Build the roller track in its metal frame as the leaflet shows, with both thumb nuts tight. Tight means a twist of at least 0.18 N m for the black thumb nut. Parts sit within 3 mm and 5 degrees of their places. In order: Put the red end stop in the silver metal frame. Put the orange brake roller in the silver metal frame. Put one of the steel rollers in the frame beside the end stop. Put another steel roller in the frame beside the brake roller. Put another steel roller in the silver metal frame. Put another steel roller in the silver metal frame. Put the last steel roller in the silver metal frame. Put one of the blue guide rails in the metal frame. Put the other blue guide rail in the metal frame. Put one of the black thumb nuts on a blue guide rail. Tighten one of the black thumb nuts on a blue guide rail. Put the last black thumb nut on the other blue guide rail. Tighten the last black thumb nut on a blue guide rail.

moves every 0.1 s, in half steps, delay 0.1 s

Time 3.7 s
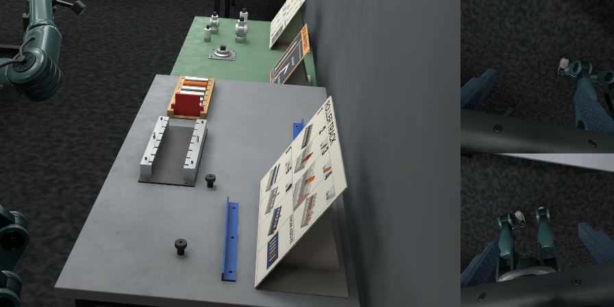C530 R399646599501600501528500404110e412624533 L346660750500600500529500404110e273610732

hold
B503501497
B511504491
B523509482
B536513472
B546517464
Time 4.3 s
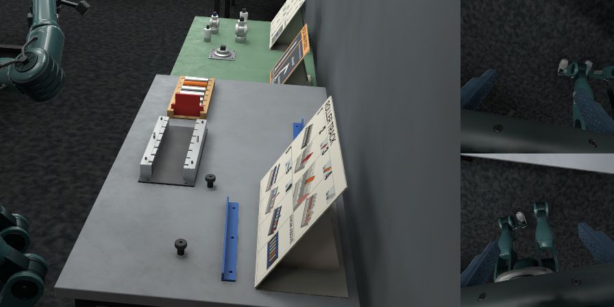C530 R405646600501600501524500403110e415624534 L360660753501600501524500403110e286610739

B554519458
B559521453
B563522450
B564522450
B562521451
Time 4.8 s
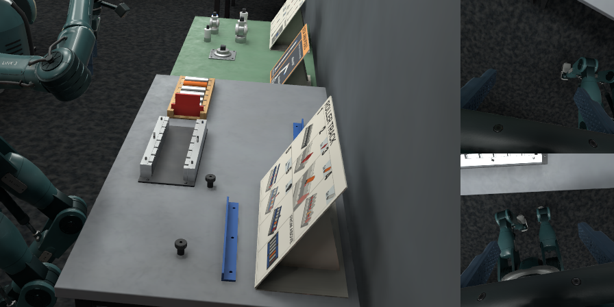C530 R430646602501600500507500400110e428624536 L411660761500600500507500400110e335610760

B558519454
B551518459
B543515466
B532512474
B522508482
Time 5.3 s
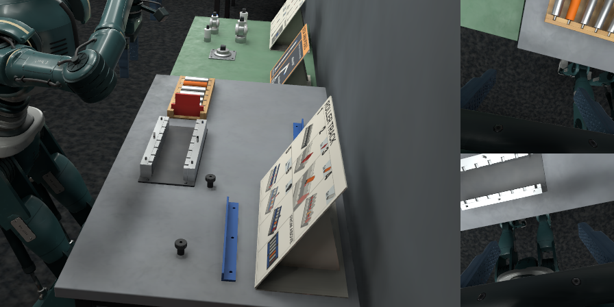C530 R450646601501600500493500400110e439624535 L453660760500600500494500400110e378610770

hold
hold
hold
hold
hold
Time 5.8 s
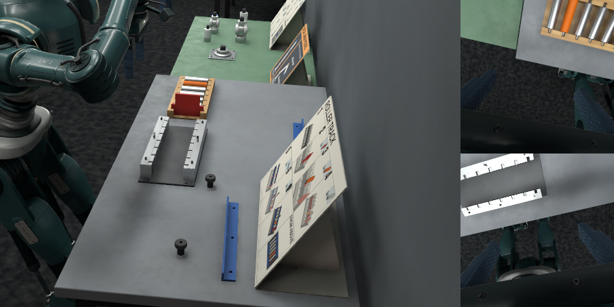C530 R451646600501600500492500400110e440624535 L456660760501600500492500400110e382610770

hold
hold
R507506490499500496500e487494487 L504504484500500500493
R517512477499500490500e472488472 L510512468500500500487
R528518461500500483500e454486456 L517520444
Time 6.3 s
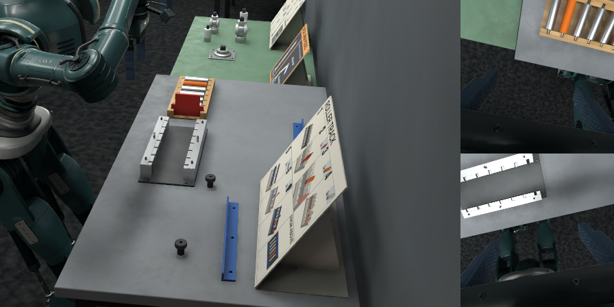C530 R453647598504600499492500400110e437623532 L457661757500600500492500400099e384611771

R537522449499500479500e444488449 L524524428500500500492
R540526444499500476500e437492447 L527528417
R541526442499500476500 L529530415500500500493
R537524446499500476500e449514460 L526528421e559506500
R536524451497500477500 L524526428499500499494
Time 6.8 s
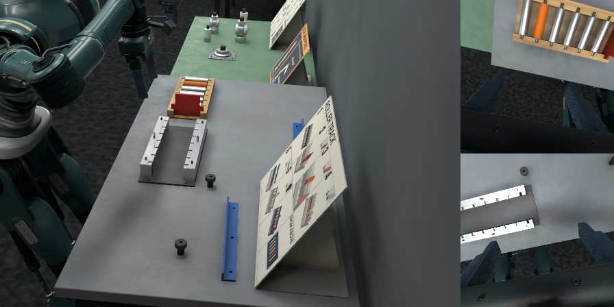C530 R463653584524597498492500400110e423623520 L464668737500600501492501400084e398617773

R536522451497500477500 L526524427
R537524446497500477500 L526526421499500499493
R541526442499500476500 L527528417
R543526441499500476500 L529528415499500499494
R543524441499500476500 L527528414
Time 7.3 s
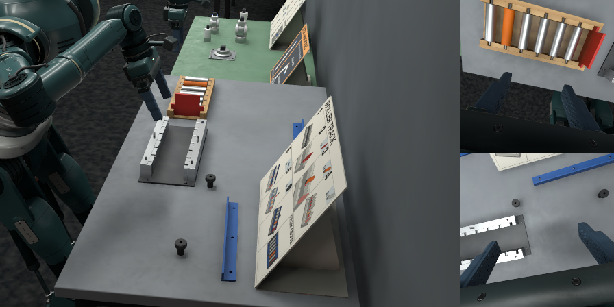C530 R473660570544590497492500400110e410630512 L470675716500600501493501400064e414601763

R541522442497500475500 L529528415499500499493
R540524444497500475500 L529528415
R538524445497500475500 L529526418499502499493
R536522448499500476500 L527524425e567502451
R530518453500500480500 L524522434499500499494e558524468
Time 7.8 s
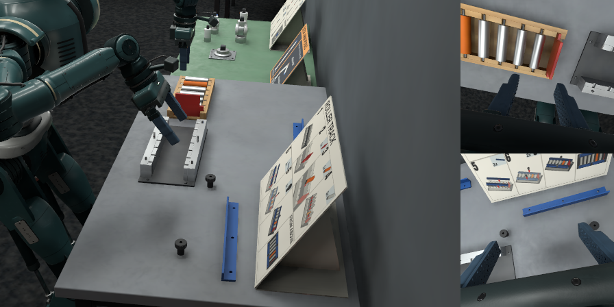C530 R483666555562578495492500400110e396636508 L477682695501600501492501400050e433595747

R523514466499500484500 L517518449e545526478
R517510477499500490500 L513512465
R510504487499500493500 L509506480
R504502493
hold
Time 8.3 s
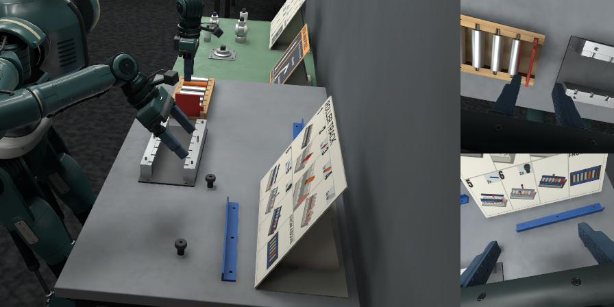C530 R487668550569572495493500400110e391637507 L480685687501600500492501400044e441598742

hold
L500500500
hold
L501498504
L503496514501498499500
L506492525503496497500
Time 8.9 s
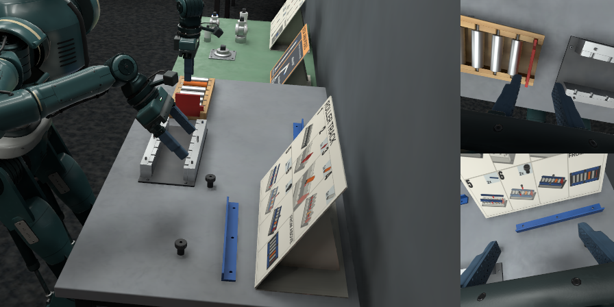C530 R487668550569572494492500400110e391637507 L480685688501600501493501400044e440598743

L507490535503494497500
L507488544504492496500e476490515
L507484552506490494500
L505482559506490494500e465488521
L504482566506488494500
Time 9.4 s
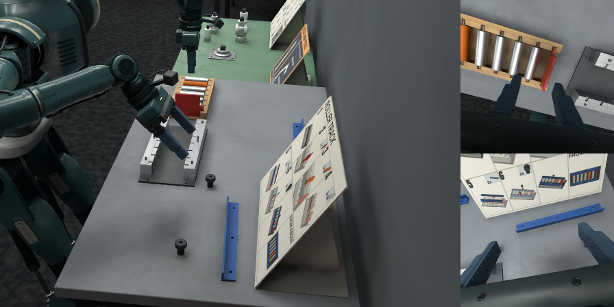C530 R487668550569572495492500400110e391637507 L482681700505600504500504400044e433596748

L502480574506488494500e453494529
L497482576504486496500
L493482578504486496500e446502534
L487486578503486494500e443506534
L481490575501486496500
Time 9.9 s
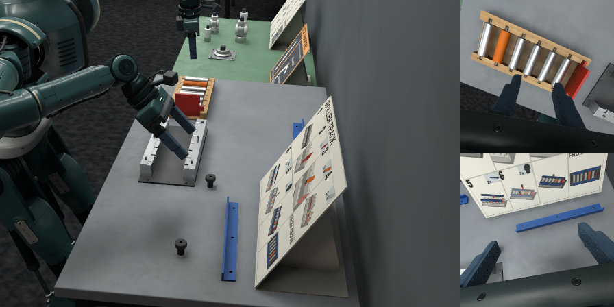C530 R487668550569572495493500400110e391637507 L481677719509599508512507401044e419596757

L476496572499486499500e440522536
L473502566497486500500
L471510559496486499500
L471516548493488499500
L472522537490490501500
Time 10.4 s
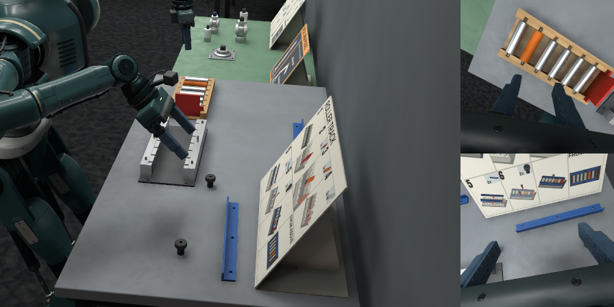C530 R487668550569572495493500400110e391637507 L473679737510599504525502403044e404606768

L473526524487490501500e463550525
L479532510486490503500e470560524
R500500500 L484534496483490503500e480568523
L489536483482492504500e490572518
L494534472482496504500e500570514
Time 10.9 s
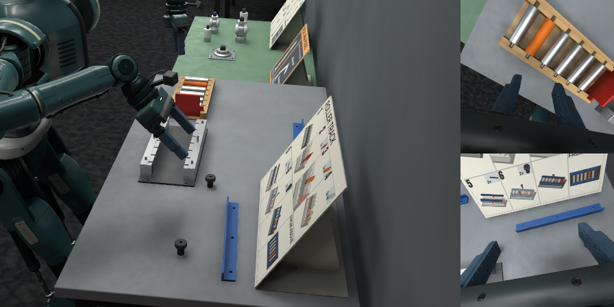C530 R487668550569572495492500400110e391637507 L469686737508599492533489406044e397622774

L499534459482498504500e510572510
L506530449482500504500
L510526442483504506500
L512522438486508506500
L513516434489510503500e545558492
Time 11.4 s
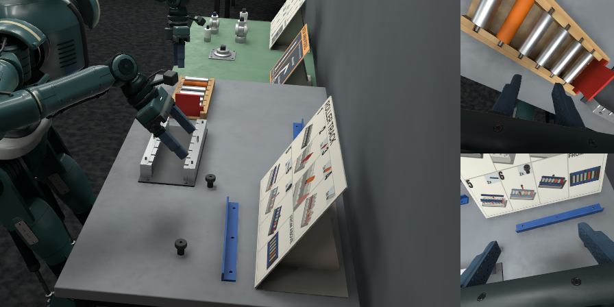C530 R487668550569572494492500400110e391638507 L470694724503597476531476408044e403641775

L513510431491514503500e551530489
L516504431496516501500e558512485
L515502432499516501500e561512482
L513498436501518501500e561508479
L510494442504518501500e560502478
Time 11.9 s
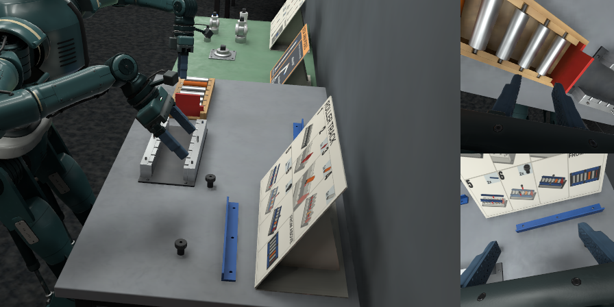C530 R487668550569572494492500400110e391637507 L474695706498596473519474405044e418646770

L510492448507516499500e558492476
Re500498500 L512492455509516497500
L510488462511516497500e551482475
L507488468511514497500
L507488473514512497500e541480476
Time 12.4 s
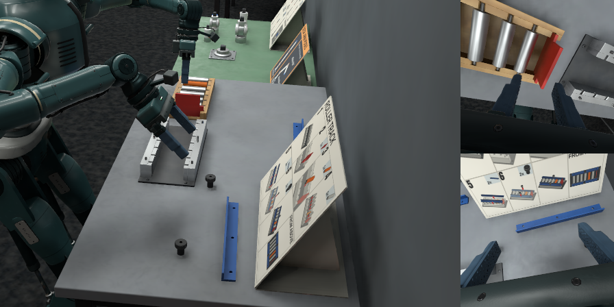C530 R487668550569572494492500400110e391638507 L476692694496598483504483401044e432643764

L509488477513512496500e538470476
L509490483513512496500
Re500506500 L507490487513508496500e526476480
L507488490513506496500
L506490494510506496500e517474486
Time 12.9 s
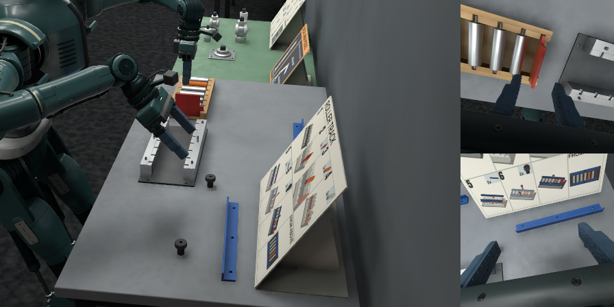C530 R487668550569572494492500400110e391638507 L478690691499600494496494400044e440637758

L504492496509506497500
L503494497507504499500e510480490
L503498497507502499500
hold
hold
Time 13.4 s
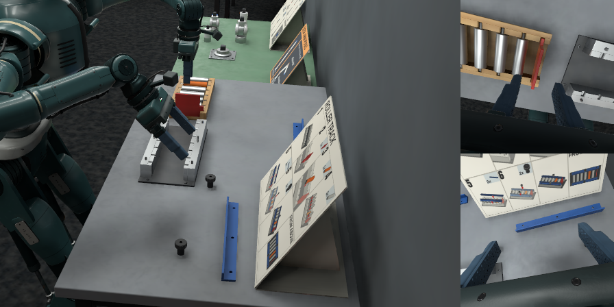C530 R487668550569572494492500400110e391638507 L479688690500600501492501400044e443633756

hold
L500500500
hold
L500500500500500500496
L500506500
L500514500500500500496
L500526500
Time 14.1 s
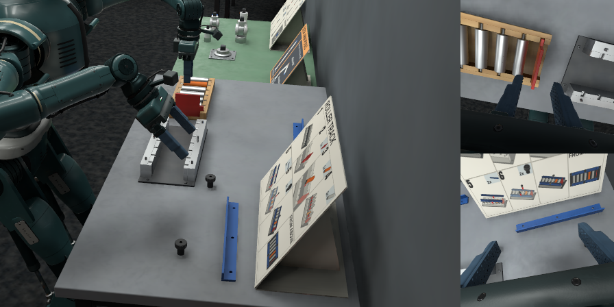C530 R487668550569572494492500400110e391638507 L479689690500600500493501400037e443633756

L499534501500500500497
L499540501
L500542500500500500496
L501542499
L501540499499500499496
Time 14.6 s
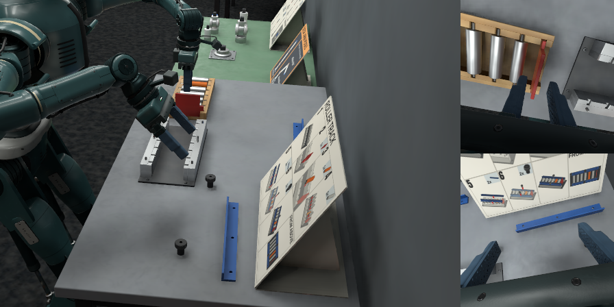C530 R487668550569572494492500400110e391638507 L479698690500600501493501400029e443637756

L500536500e501508499
L499530501500500500497
L500524500
L500518500
L500508500
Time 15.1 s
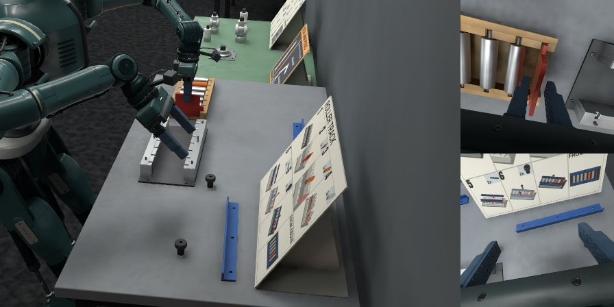C530 R487668550569572494492500400110e391638507 L479707690500600500493500400022e443640755

hold
hold
L500500500500500500478
hold
hold
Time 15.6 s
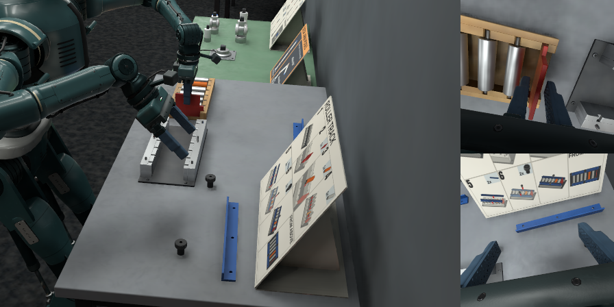C530 R487668550569572494492500400110e391638507 L479707690500600500492500400014e443640755

hold
hold
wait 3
L500484500
L500464500
L501438499
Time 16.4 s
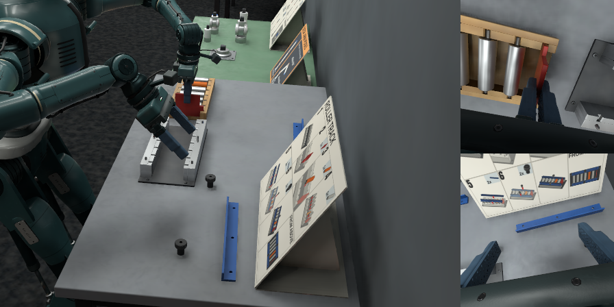C530 R487668550569572494492500400110e391638507 L479705690500600500492500400005e443639756

L499424496
L497428480
L497448460
L498470438e540478458
L496486422
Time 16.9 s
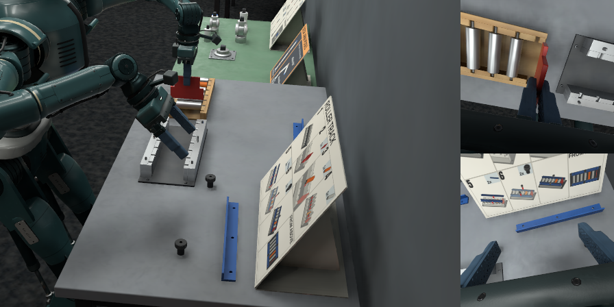C530 R487668550569572494492500400110e391638507 L479689685500600500492500400005e447633751

L493496414
L493498411
L492500409
L492500409
L492502409e539494422
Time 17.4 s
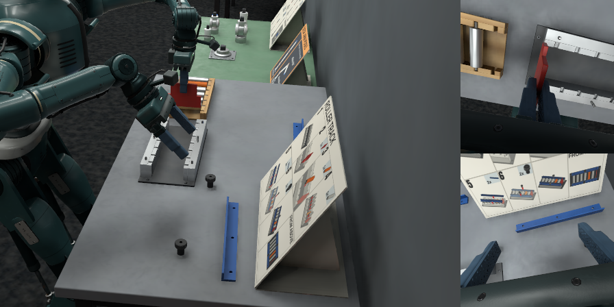C530 R487668550569572494492500400110e391638507 L477688662500600501492501400005e460631733

L492502409
L493502411
L493502411
L493500408
L493498408e513496414
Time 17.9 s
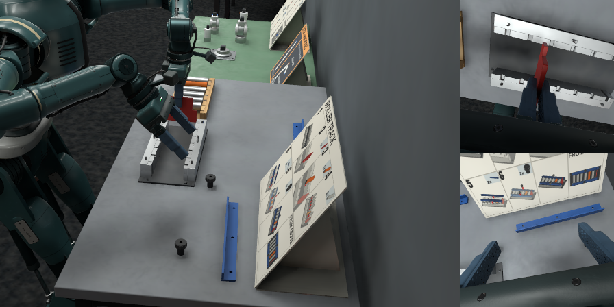C530 R487668550569572494492500400110e391637507 L475689638500600501493501400005e467631710

L493498408
L493498408
L493500408
L493500411
L493502411e486500412
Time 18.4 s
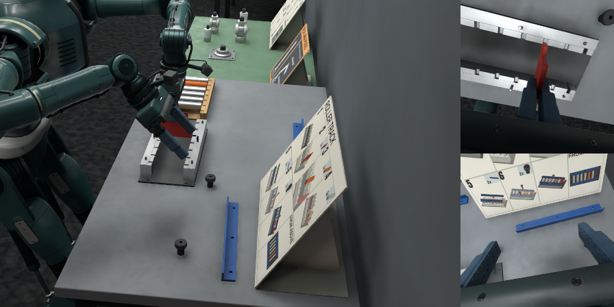C530 R487668550569572494492500400110e391637507 L473689614500600501493501400005e467632687

L495508412
L495518435
L497526466
L500528489
L500526497
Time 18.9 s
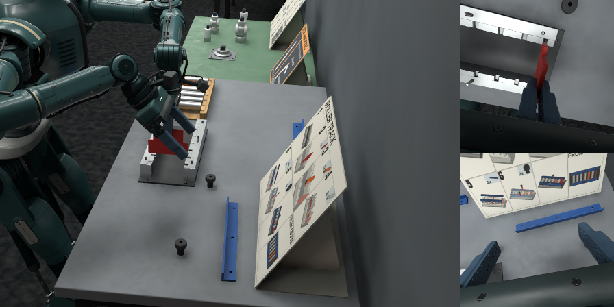C530 R487668550569572494492500400110e391637507 L472693598500600501493501400005e464634673

L500516500
hold
hold
L500500500
L500502500
L500506500
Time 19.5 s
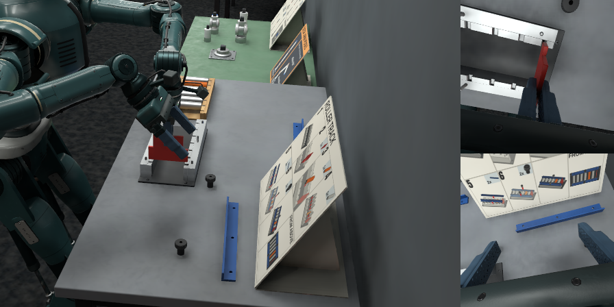C530 R487668550569572494492500400110e391637507 L472695598500600500493500400005e464636673

L500508500
L500510500
L500512500
L500512500
L501512501
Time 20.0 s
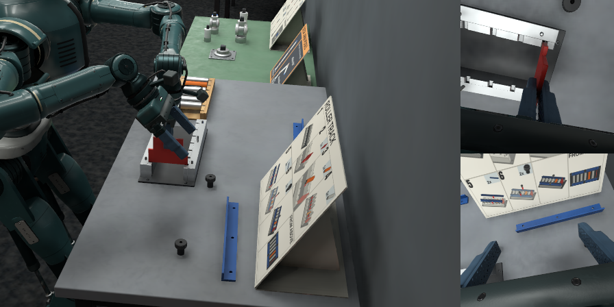C530 R487668550569572494492500400110e391637507 L472698598500600500492500400005e464637673

L501512501
L500512500
L500512500
L499512501
L500512500
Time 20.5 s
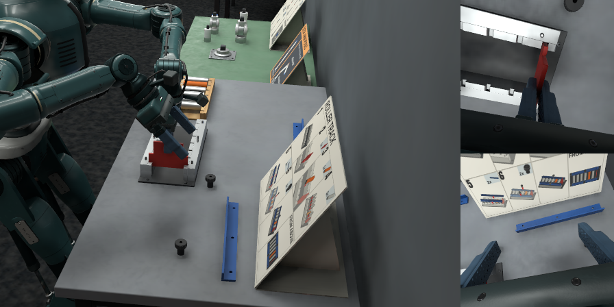C530 R487668550569572494492500400110e391637507 L472701598500600500493500400005e464639673

L500512500
L500512500
L500510500
L500512500
L500512500e500496500
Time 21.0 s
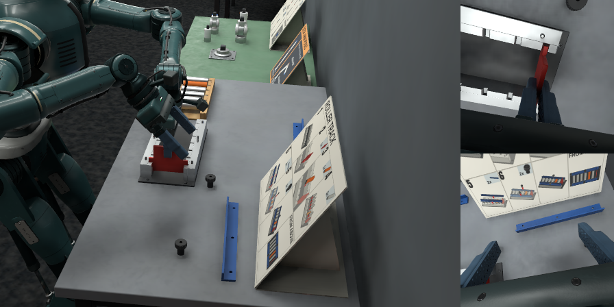C530 R487668550569572494492500400110e391637507 L472704598500600500493500400005e464641672

Re500496500 L500512500
L500510500e499504499
L500510500
L499514501
L500508500
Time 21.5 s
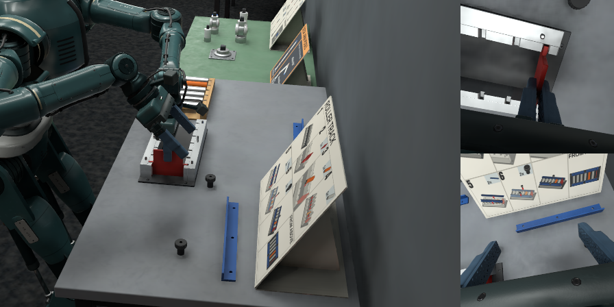C530 R487668550569572494492499400110e391636507 L472707598500600500492500400005e464641672

L500500500
hold
hold
hold
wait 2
L500500500500500500526
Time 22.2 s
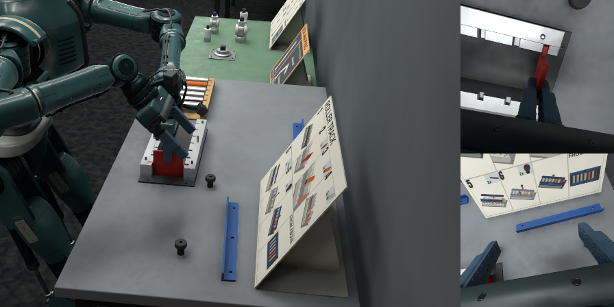C530 R487668550569572494492500400110e391636507 L472707598500600500492500400005e464641672

hold
hold
hold
hold
hold
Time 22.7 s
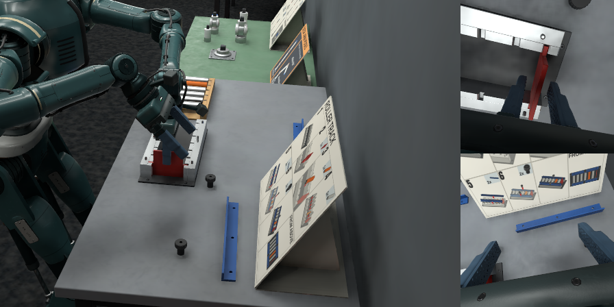C530 R487668550569572494492500400110e391636507 L472707598500600500492500400031e464641672

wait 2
L500482500
L500462503
L500440508
L500432517
L503446540
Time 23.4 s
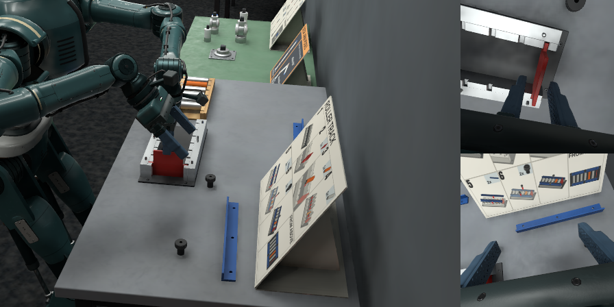C530 R487668550569572495492500400110e391636507 L472696600501600500492500400031e465636675

L505470565e515476567
Re500498500 L508490585
L508500593
L508502599
L507506600
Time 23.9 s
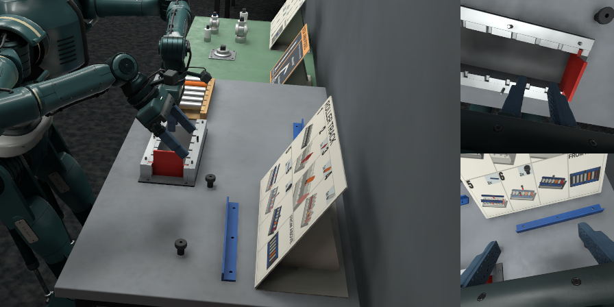C530 R487668550569572495492500400110e391636507 L473693621501600500492500400031e468632696

L508502599
L508504599
L507502600
L507502600
L507504598
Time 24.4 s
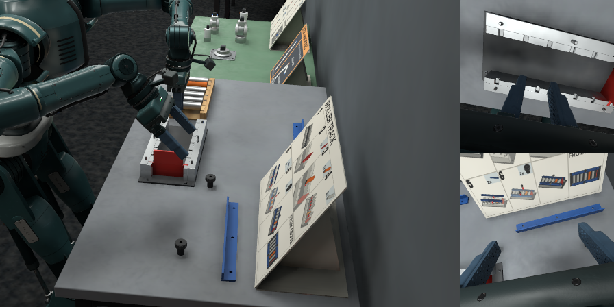C530 R487668550569572495493500400110e391636507 L475693647501600500492500400031e465633721

L507506598
L508504599e459496583
L508504599
L508504599
L508504599
